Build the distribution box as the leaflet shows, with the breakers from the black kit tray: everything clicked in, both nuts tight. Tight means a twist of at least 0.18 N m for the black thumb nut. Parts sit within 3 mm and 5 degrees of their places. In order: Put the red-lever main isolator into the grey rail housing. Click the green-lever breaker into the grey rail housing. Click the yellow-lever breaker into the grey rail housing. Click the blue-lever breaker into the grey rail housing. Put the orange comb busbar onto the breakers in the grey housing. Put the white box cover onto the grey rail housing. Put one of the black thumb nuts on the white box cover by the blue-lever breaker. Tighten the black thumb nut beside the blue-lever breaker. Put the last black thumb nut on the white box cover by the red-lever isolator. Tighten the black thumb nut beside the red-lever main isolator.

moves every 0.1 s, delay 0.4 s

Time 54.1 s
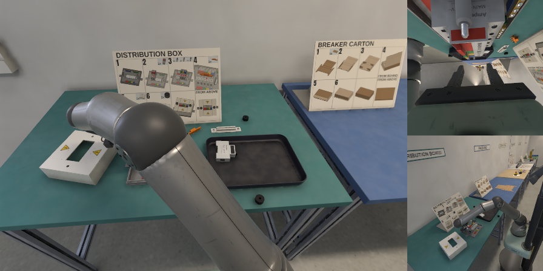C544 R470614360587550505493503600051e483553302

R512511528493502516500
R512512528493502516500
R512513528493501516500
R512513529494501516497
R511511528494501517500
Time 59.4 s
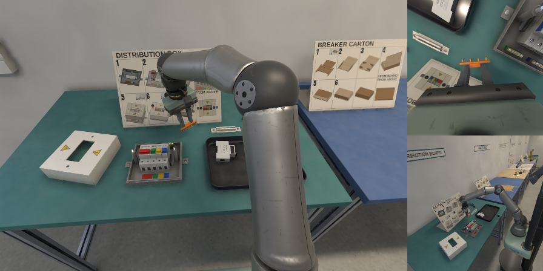C544 R484624393515599506418516446025e526544318

R489488480516505505500
R489488479516505505500
R489488479516504505500
R489488479516504506500
R489488479516504506500
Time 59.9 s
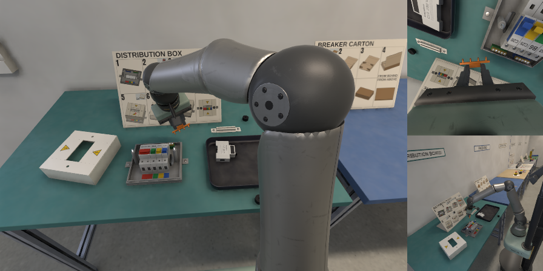C544 R479618383511594533412524459025e526532295

R489488478516504507500
R489490478516503507500
R489491478516503507500
R488493478516503508500
R489495477516503509500
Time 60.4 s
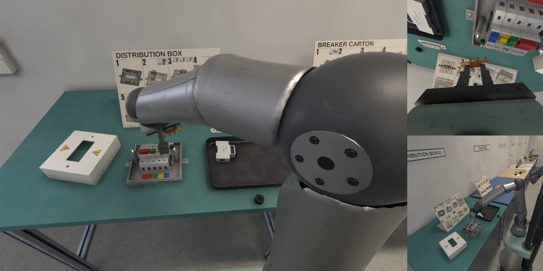C544 R472610371505578562406525476025e527527276

R490501477515503508500
R490507479515502508500
R492514485515501509500
R495519491515501509500
R496520496513500508500
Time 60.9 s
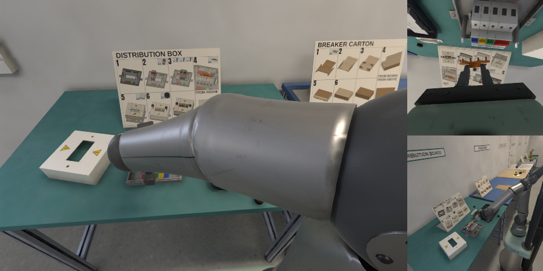C544 R467606359500559581402517487025e530526265

R497518498509499506500
R500511500504500503500
hold
hold
R500500500500500500500
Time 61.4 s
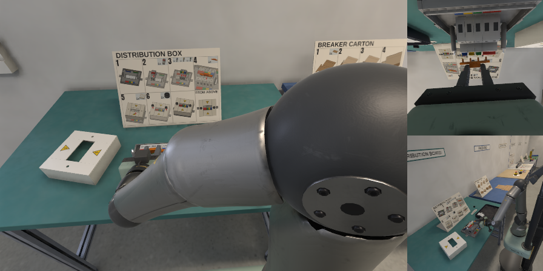C544 R462614351494531595400503493025e522527275

R500501500
R500506500
R501511500499500501500
R501511500
R500508500e497503511
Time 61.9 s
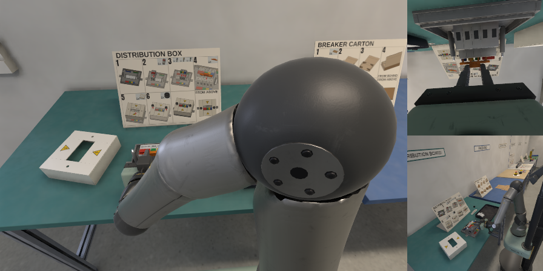C544 R462616351493527596400501492025e519528279

R500507500
R500506500
R500504500
R500503501
hold
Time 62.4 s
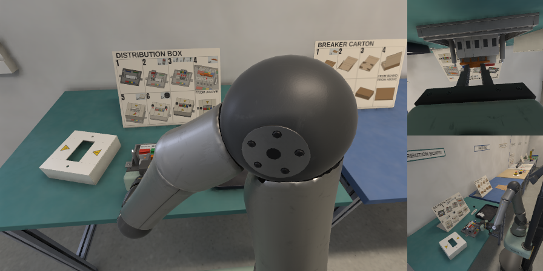C544 R463621351493528596400500492025e517530283

R500501500
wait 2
R500502500
R500505500
R500505500
R500506500
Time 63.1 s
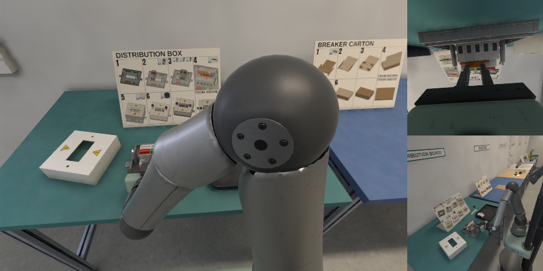C544 R463623351493528596400500492025e516531286

hold
hold
R500504500
R500501500498500500510
hold
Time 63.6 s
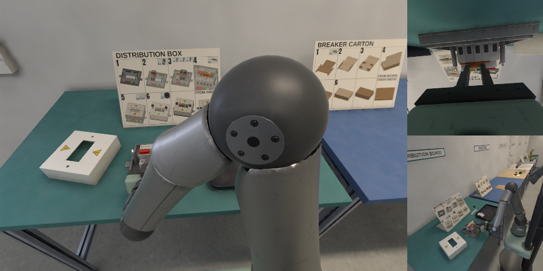C544 R462624351493527596400500492025e514531288

hold
hold
R500499500
R500496501
R500492500
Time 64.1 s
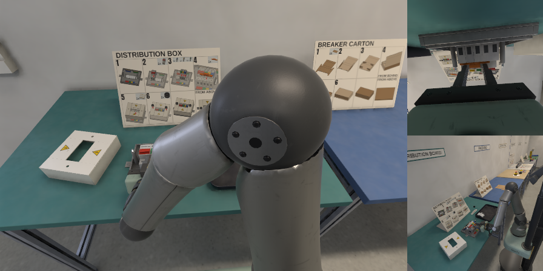C544 R463624350493528596400500492035e515531287

R500484500
R500478500
R500485500
hold
R500500500
